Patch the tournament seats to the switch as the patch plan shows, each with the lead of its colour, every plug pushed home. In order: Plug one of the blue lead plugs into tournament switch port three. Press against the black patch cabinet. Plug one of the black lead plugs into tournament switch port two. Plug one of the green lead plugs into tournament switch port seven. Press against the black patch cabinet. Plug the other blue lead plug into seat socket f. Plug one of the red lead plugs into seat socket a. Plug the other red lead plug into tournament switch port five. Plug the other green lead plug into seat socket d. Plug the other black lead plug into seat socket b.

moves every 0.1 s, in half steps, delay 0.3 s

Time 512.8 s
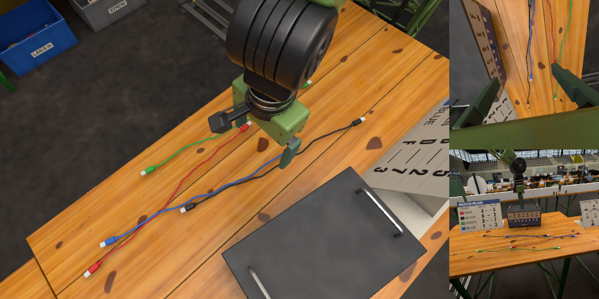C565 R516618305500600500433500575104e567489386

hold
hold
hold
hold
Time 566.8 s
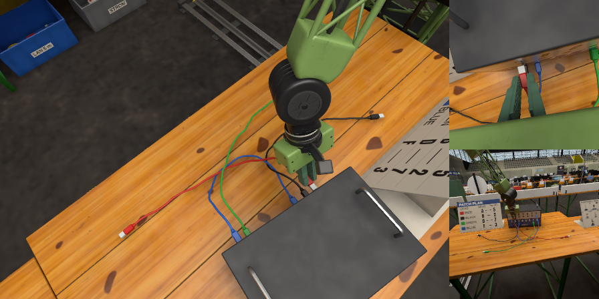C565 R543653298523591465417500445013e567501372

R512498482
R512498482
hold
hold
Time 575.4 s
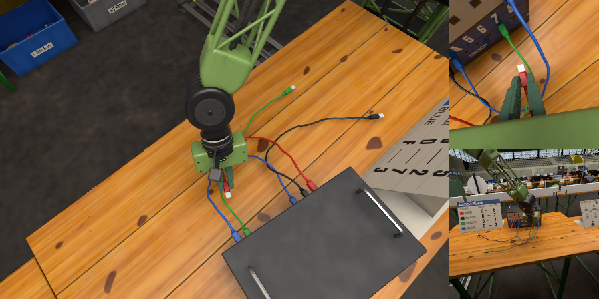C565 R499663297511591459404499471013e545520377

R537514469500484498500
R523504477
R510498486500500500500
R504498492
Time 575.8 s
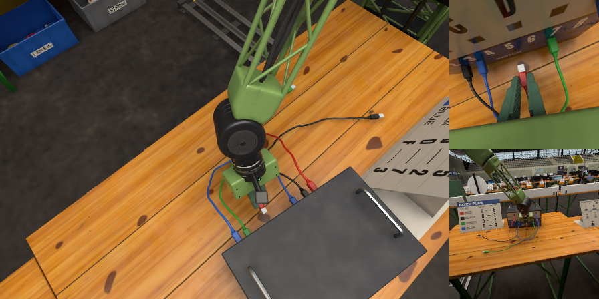C565 R517669288522591464415499447013e552525368

hold
R500502500
hold
R500500500
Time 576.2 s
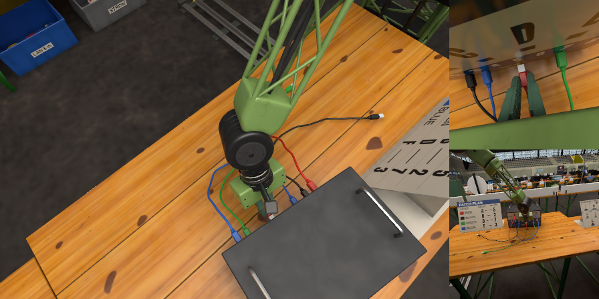C565 R521670285523591465416500445013e554526365

hold
hold
R502500498502500498500
R504500496
R506502492
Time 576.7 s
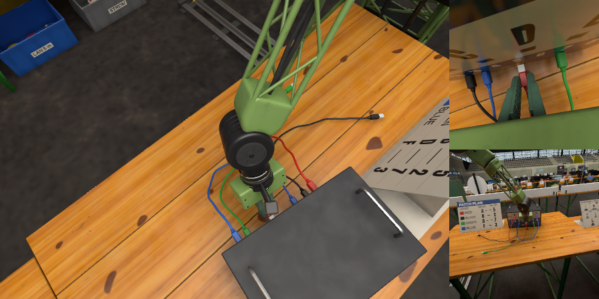C565 R521670285523591465416500445013e554526365

R506500490
R508500486
R510500484
R510500482
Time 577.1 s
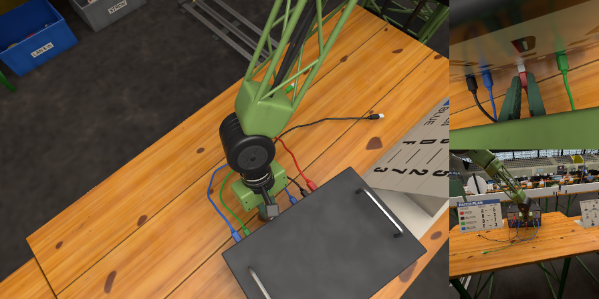C565 R522670283524591466416501445013e554527365

R510500484
R510500484
R506500490
R502500496498500498500
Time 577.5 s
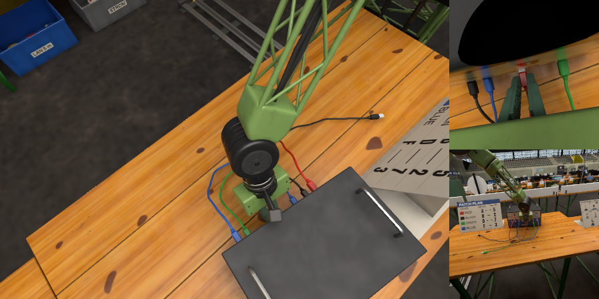C565 R523670282524591466416502445013e555527363

R500502498
hold
R502500498
hold
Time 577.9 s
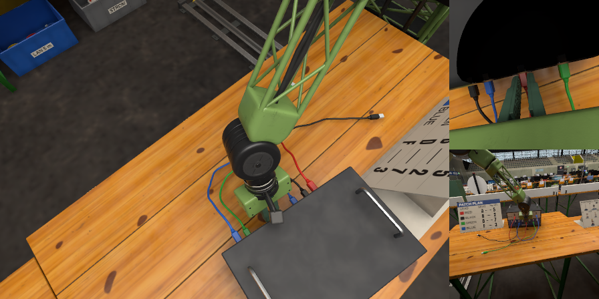C565 R523670281524591466416502445013e556527363

hold
R502502498500500500515
R502502498500500500514
hold
hold
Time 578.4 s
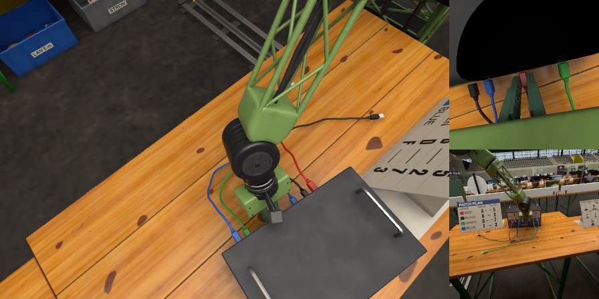C565 R523670281524591466416502445013e556528363

R498490504
R494472508500498500500
R491456526500488500500
R493450552500472500500
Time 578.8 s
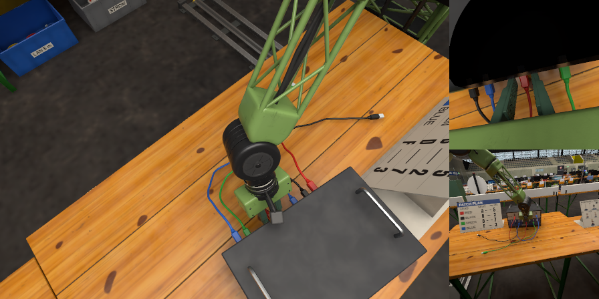C565 R523670281524591466416502445027e556528363

R498450582500460500500
R503452610500454500500
R509460624500450500500
R511466628500448500500
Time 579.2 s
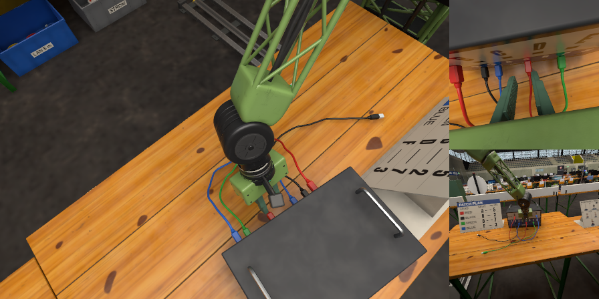C565 R522661289529591470425501434027e555521367

R513472628500448498500
R513476632502448498500
R513482632502448500500
R513488632502448500500
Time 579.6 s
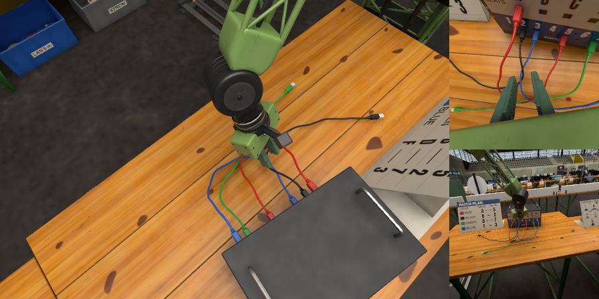C565 R524652315537591481454500411027e551508379

R511490618502448500500
R508494594502448500500
R505502560502452500500
R501514530502460500500
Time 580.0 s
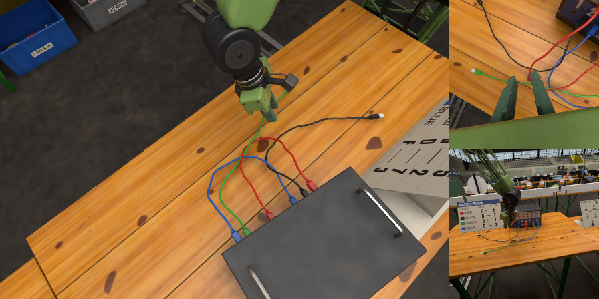C565 R526649344542591496491500400027e549498390

R500520510502474498500
hold
R498502500500496500500
hold
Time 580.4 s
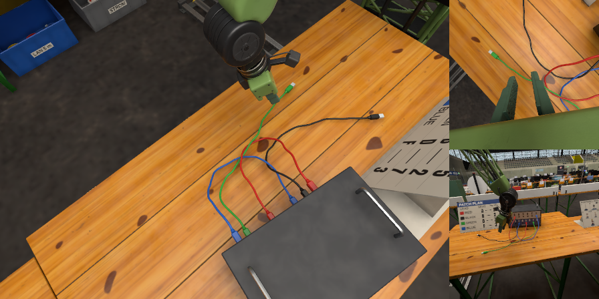C565 R527650354541591510524500403027e549496392

hold
B500497502
B500491506
B500483512
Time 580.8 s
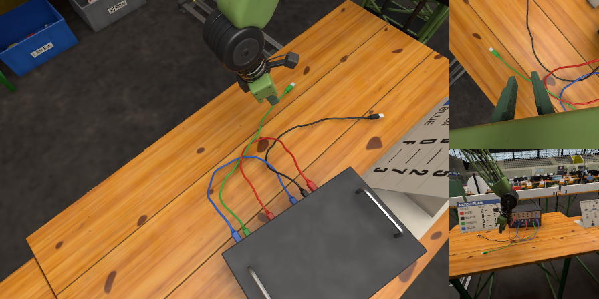C565 R527651354541591511527500404027e548498391

B500474518
B499465524
B498457529
B498451534
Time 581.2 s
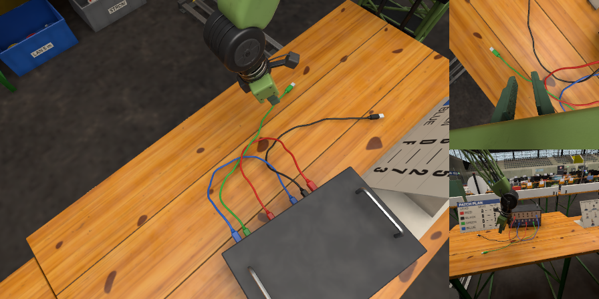C565 R527651355540591512529500404027e548498392

B496445538
B494440541
B492437544
B489435545
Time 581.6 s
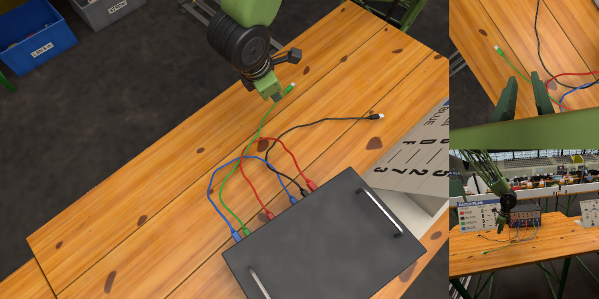C565 R529651357539591516538500407027e546498396

B487435546
B484436545
R500500500 B482438544
B482442542
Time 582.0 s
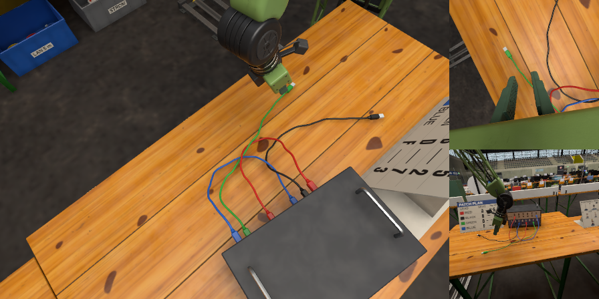C565 R533651364536591521550500413027e544498404

B482447539
B482453535
B483460531
B485467525
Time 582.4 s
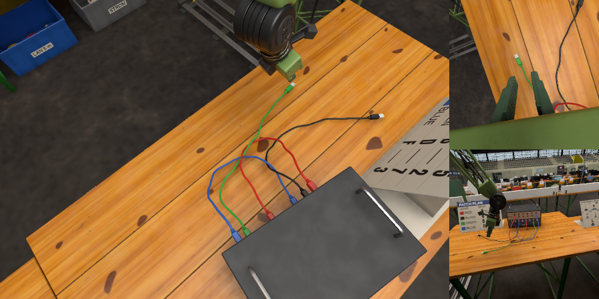C565 R538651374533591526561500421027e544498414

B487474520
B491482514
B495491508
hold
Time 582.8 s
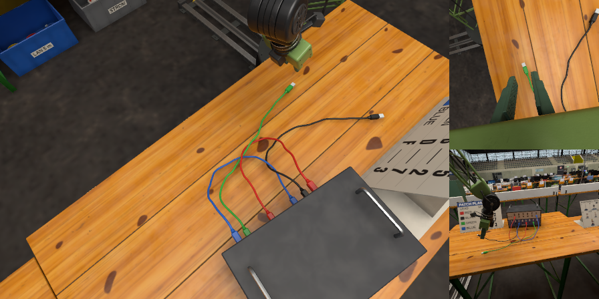C565 R543651382531591529568500426027e545498423

hold
hold
hold
hold
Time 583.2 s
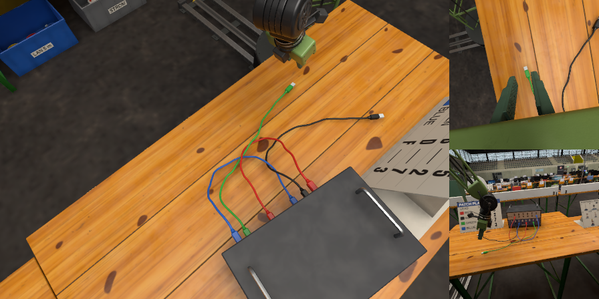C565 R544651384530591529569500428027e545498426

hold
R498518500500500500503
R498540500500500500503
R496568498500500500497
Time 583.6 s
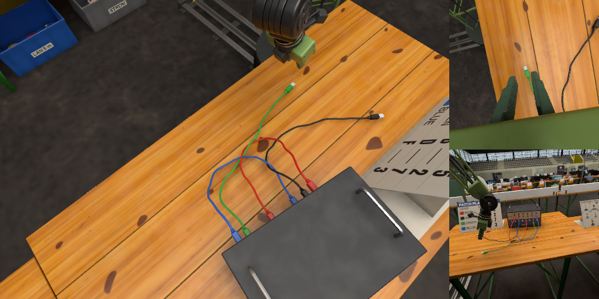C565 R544651383530591529569500428027e545498426

R496584498
R498584498
R500572498
R502550498
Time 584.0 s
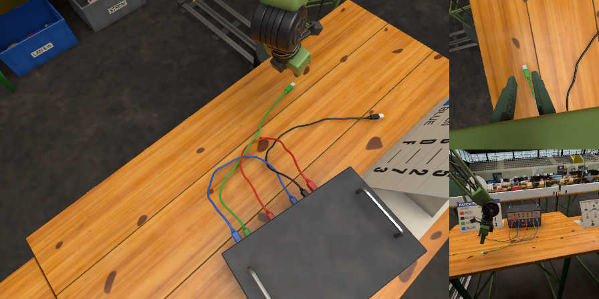C565 R544661383530591529569500428026e544504422

R502530500
R500514500
R500506500
hold
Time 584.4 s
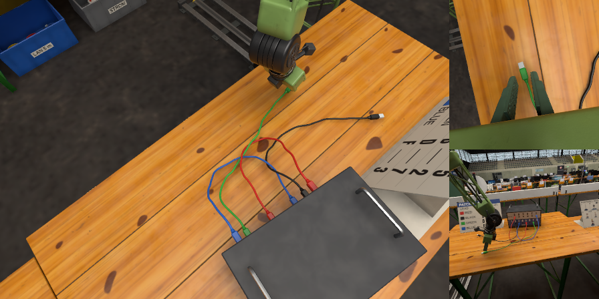C565 R544675383530591529569500428026e542516416

hold
hold
R504508504
R506518508
R506524508
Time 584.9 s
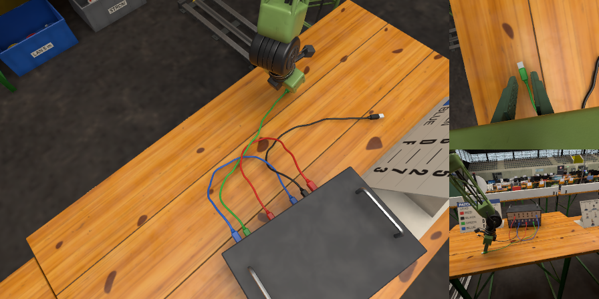C565 R544677383530591529569500428026e542518415

R504524506
R502518502
R502512500
hold
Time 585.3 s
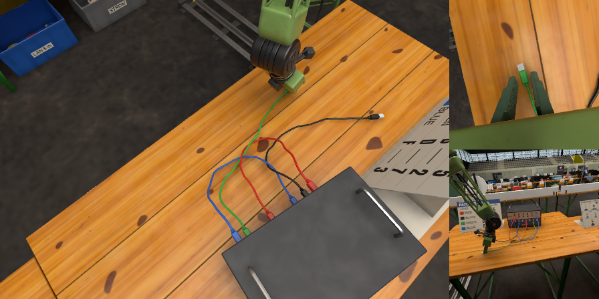C565 R545680384530591529569500428026e542520414

hold
hold
R500500502500500500481
hold
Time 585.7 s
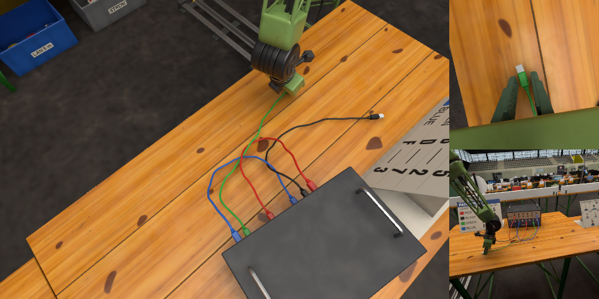C565 R545683384530591529569500428026e541522413

hold
hold
hold
hold
R500492498500506500500
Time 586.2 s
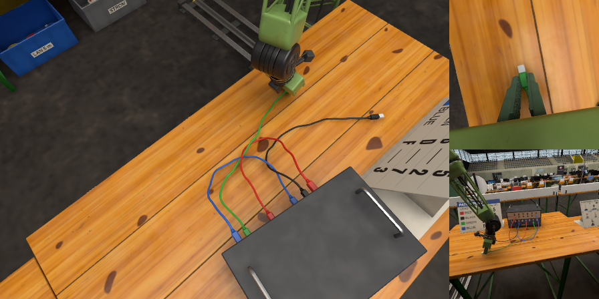C565 R545683385530591529569500428013e541522413

R498478496500516500500
R494464486500526500500
R491456470500534500500
R489458464500534500500
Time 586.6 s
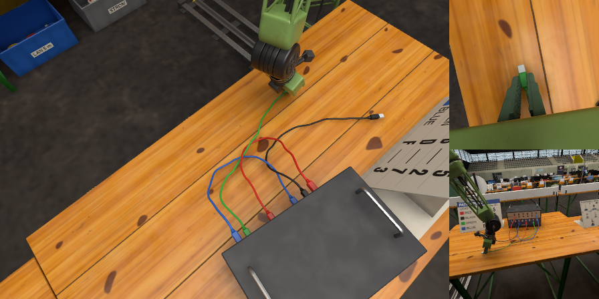C565 R545682384531591529568500427013e541521414

R489464466500526500500
R493476476500518500500
hold
hold
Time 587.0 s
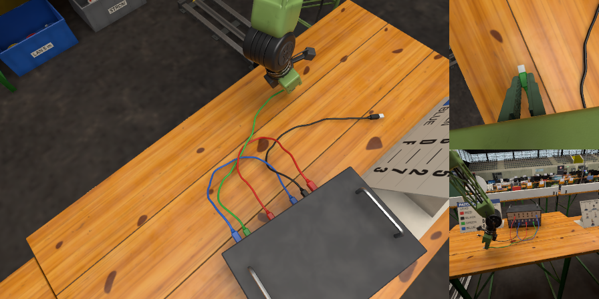C565 R543674379536591521550500413013e539515418

R500500500
hold
hold
R493488478500510500500
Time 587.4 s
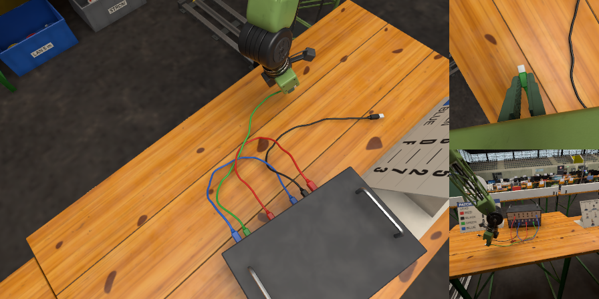C565 R542670376538591518543500410013e538514419

R483474454500522500500
R476464431500534500500
R472460415498542500500
R468460405498546500500
R464466401498546500500
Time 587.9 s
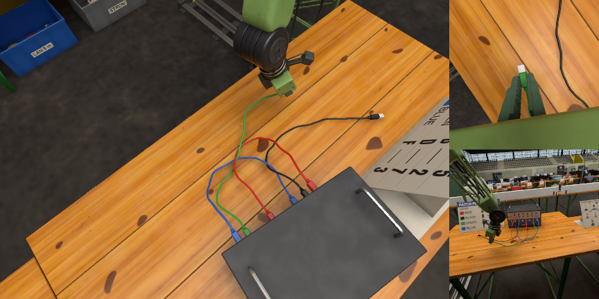C565 R540667369539591514532501405013e538513419

R462472399498546498500
R462476399498546498500
R462480399498546500500
R464484399498546502500
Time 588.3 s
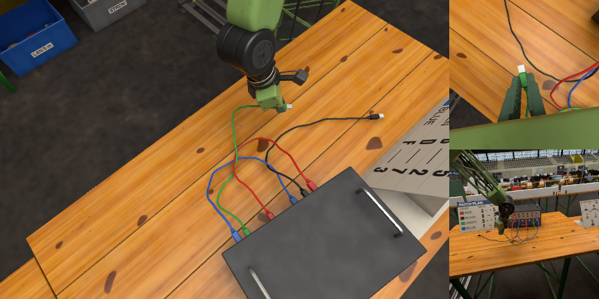C565 R533658349542591500499501400013e535514420

R467486397498546502500
R471488395498546500500
R471490393498546500500
R469498395498546500500
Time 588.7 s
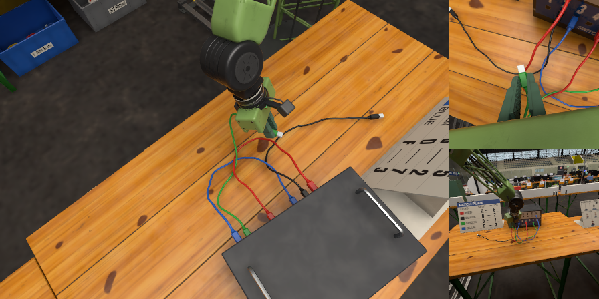C565 R524654327539591486465501406013e533520417

R471502393498546500500
R475504395498546502500
R484506408498540502500
R494506424498532500500
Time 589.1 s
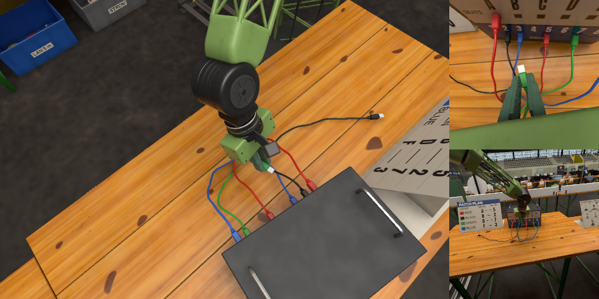C565 R518652304532591473435501424013e533531412

R503506450498518500500
R509504472
R506498486
hold
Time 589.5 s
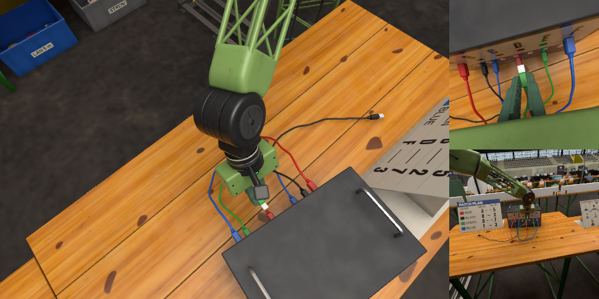C565 R515653286524591466417501444013e535545406

hold
R502502500
hold
hold
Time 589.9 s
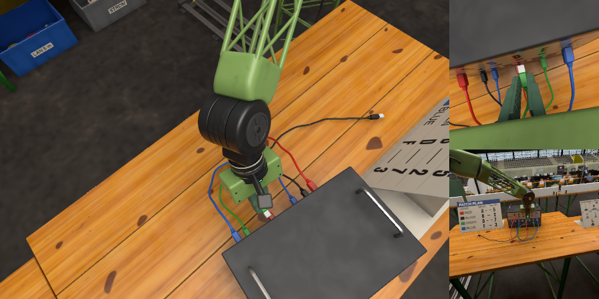C565 R516653283524591465417500445013e536548405

hold
R502502496
R504504492
R506504490
R506500490
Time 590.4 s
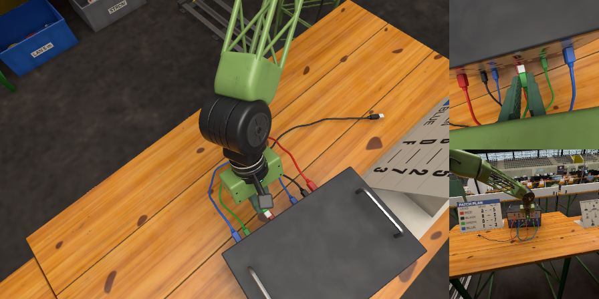C565 R516654283524591465417500445013e537549405

R506500492
R508500492
R508500488
R512500484
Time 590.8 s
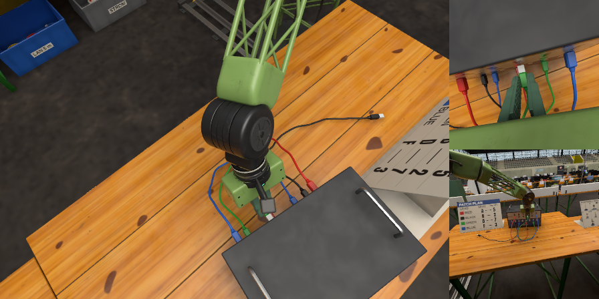C565 R518654282524591465417500445013e537551404

R514502482500500500500
R514502484
hold
hold
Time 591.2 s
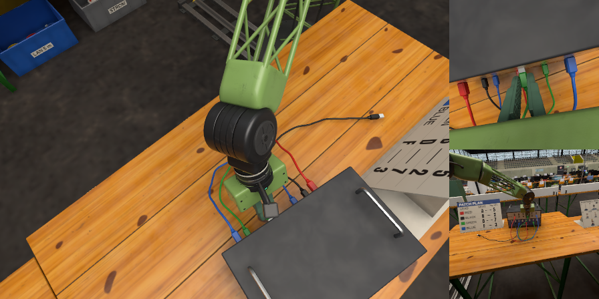C565 R519654279523591465417500445013e538553403

R504502498
R504502500
R504502500
hold
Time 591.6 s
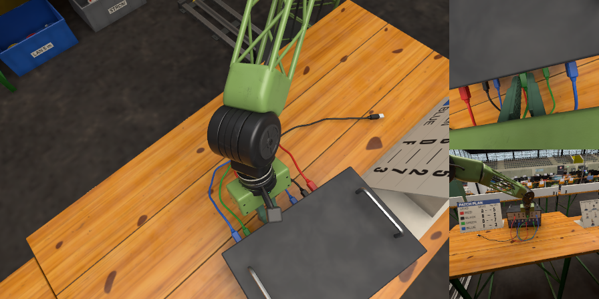C565 R519654278523591465416500445013e539555402

hold
R506502500500498500514
R506502500500500500512
R506502500500500498500
hold
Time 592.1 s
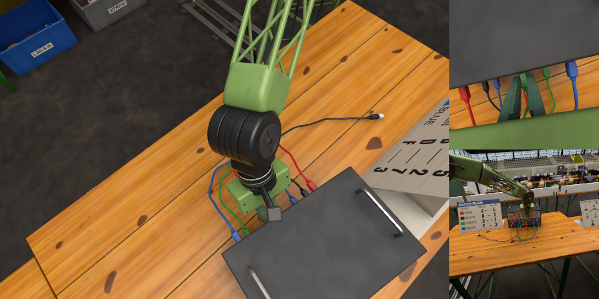C565 R520654278523591465416500445013e539554402

R498492504
R496476510500498500500
R505464526500492500500
R529464545500484500500
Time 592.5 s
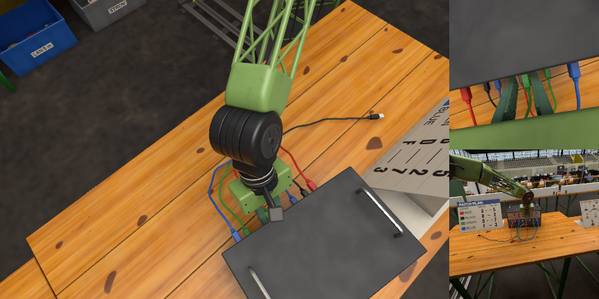C565 R520654278523591465416500445025e539554402

R554472563500478500500
R572486574502474500500
R582500580502470500500
R586508582502470500500
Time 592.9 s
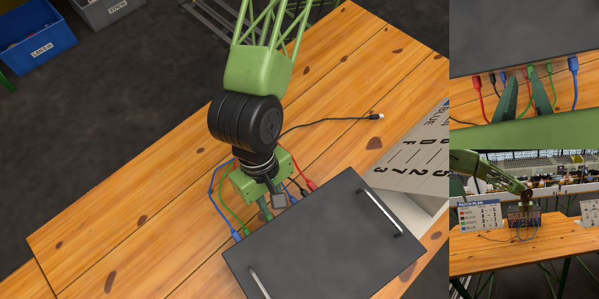C565 R522648284525591466420500440025e540543405

R588510582502470500500
R590514580500470500500
R588520578502470500500
R588520576502470500500
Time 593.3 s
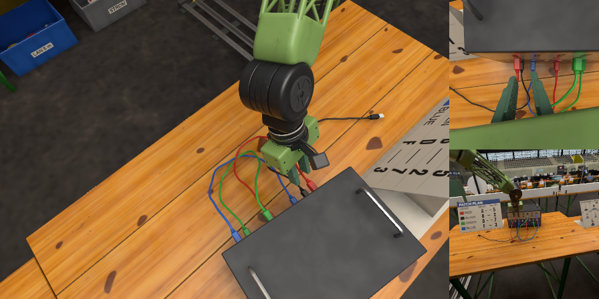C565 R539647301531591472434500425025e547525410

R586524572502470498500
R584526574502470498500
R584528574502470500500
R586528576502470500500
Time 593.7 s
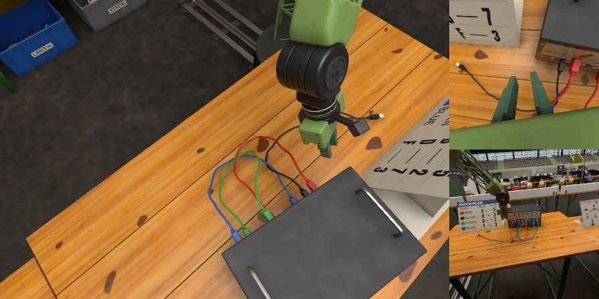C565 R559651318536591479452499412025e556515413

R588532574500470500500
R586540572500470500500
R586544570502470500500
R580550568502470500500
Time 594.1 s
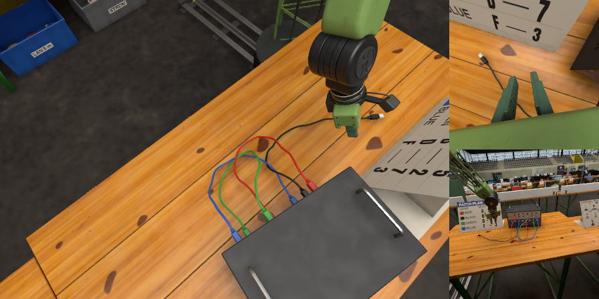C565 R578656334540591489473500404025e565510413

R569552560502472500500
R551548545500474500500
R531540529500480498500
R512530512502488498500
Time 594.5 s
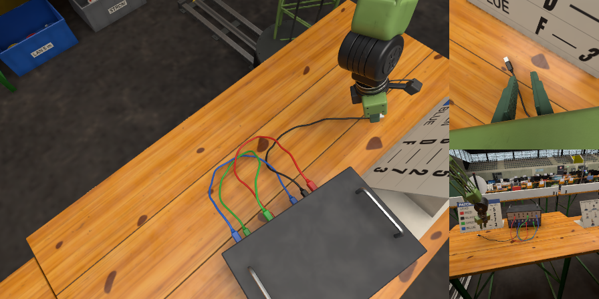C565 R596666349542591498496500400025e576511411

R502522504502494500500
R500510500
hold
hold
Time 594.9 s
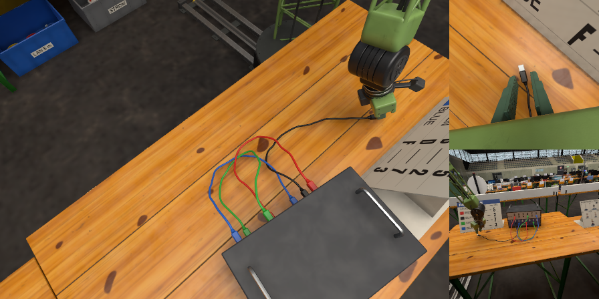C565 R604675356542591505510500401025e581517408

hold
hold
R504512502
R506522504
R506526504
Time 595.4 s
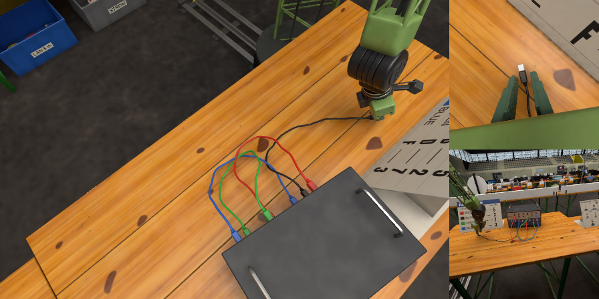C565 R604676356542591505511500401025e581518407

R502524504
R500518502
R500512500
hold
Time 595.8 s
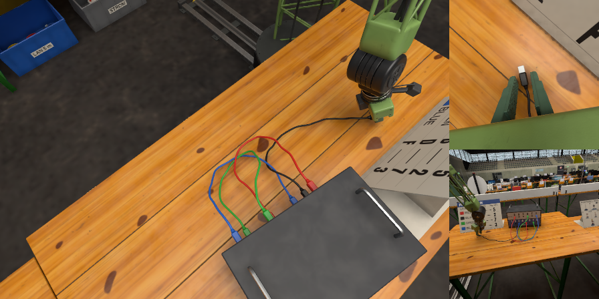C565 R605680357542591505511501401025e582521406

R500502500
hold
hold
R500502502500500500482
hold
